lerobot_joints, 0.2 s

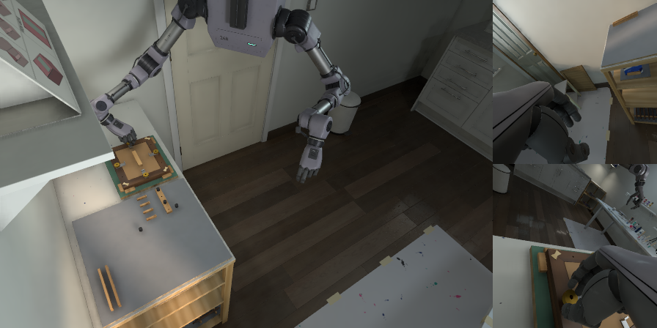R joints 14 33 64 68 -98 -114, 375 -445 64, -1 3 -100, -17 98 3, 22, tips 15 28 125, 22 66 125, 5 62 126, -11 40 66, -27 38 60. L joints -20 42 122 25 -59 24, 402 401 202, 1 -1 -100, -100 1 -1, 34, tips 15 -23 124, 23 -71 125, 5 -71 125, -11 -40 66, -27 -38 60. Torso joints 709. Base. Camera 1276 364 1142, -66 -15 -73, -30 95 8
{"right_j1.pos": 13.9, "right_j2.pos": 33.4, "right_j3.pos": 63.9, "right_j4.pos": 67.7, "right_j5.pos": -98.5, "right_j6.pos": -113.7, "right_grip.pos": 22, "right_thumb_x.pos": 14.9, "right_thumb_y.pos": 27.6, "right_thumb_z.pos": 124.7, "right_index_x.pos": 22.2, "right_index_y.pos": 66.0, "right_index_z.pos": 125.1, "right_middle_x.pos": 5.0, "right_middle_y.pos": 62.3, "right_middle_z.pos": 125.6, "right_ring_x.pos": -11.3, "right_ring_y.pos": 40.0, "right_ring_z.pos": 65.7, "right_little_x.pos": -27.0, "right_little_y.pos": 37.6, "right_little_z.pos": 59.5, "left_j1.pos": -20.4, "left_j2.pos": 42.1, "left_j3.pos": 122.1, "left_j4.pos": 25.1, "left_j5.pos": -59.4, "left_j6.pos": 24.1, "left_grip.pos": 35, "left_thumb_x.pos": 15.2, "left_thumb_y.pos": -22.6, "left_thumb_z.pos": 124.0, "left_index_x.pos": 22.7, "left_index_y.pos": -71.2, "left_index_z.pos": 125.2, "left_middle_x.pos": 5.0, "left_middle_y.pos": -71.3, "left_middle_z.pos": 125.1, "left_ring_x.pos": -11.3, "left_ring_y.pos": -40.4, "left_ring_z.pos": 65.5, "left_little_x.pos": -27.1, "left_little_y.pos": -37.9, "left_little_z.pos": 59.8, "t1.pos": 709.4, "forward.pos": 0.0, "left.pos": 0.0, "turn_left.pos": 0.0}

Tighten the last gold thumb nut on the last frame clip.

{"right_j1.pos": 9.0, "right_j2.pos": 35.9, "right_j3.pos": 68.6, "right_j4.pos": 73.5, "right_j5.pos": -90.9, "right_j6.pos": -104.3, "right_grip.pos": 4, "right_thumb_x.pos": 15.9, "right_thumb_y.pos": 35.3, "right_thumb_z.pos": 123.3, "right_index_x.pos": 22.2, "right_index_y.pos": 62.3, "right_index_z.pos": 124.6, "right_middle_x.pos": 5.0, "right_middle_y.pos": 60.4, "right_middle_z.pos": 123.7, "right_ring_x.pos": -11.3, "right_ring_y.pos": 40.0, "right_ring_z.pos": 62.7, "right_little_x.pos": -27.0, "right_little_y.pos": 37.6, "right_little_z.pos": 57.5, "left_j1.pos": -20.6, "left_j2.pos": 42.3, "left_j3.pos": 122.1, "left_j4.pos": 25.1, "left_j5.pos": -59.3, "left_j6.pos": 24.2, "left_grip.pos": 35, "left_thumb_x.pos": 15.1, "left_thumb_y.pos": -22.7, "left_thumb_z.pos": 124.0, "left_index_x.pos": 22.7, "left_index_y.pos": -71.3, "left_index_z.pos": 125.3, "left_middle_x.pos": 5.0, "left_middle_y.pos": -71.1, "left_middle_z.pos": 124.3, "left_ring_x.pos": -11.4, "left_ring_y.pos": -40.4, "left_ring_z.pos": 65.6, "left_little_x.pos": -27.2, "left_little_y.pos": -38.1, "left_little_z.pos": 59.3, "t1.pos": 709.4, "forward.pos": -0.1, "left.pos": 0.0, "turn_left.pos": 0.0}
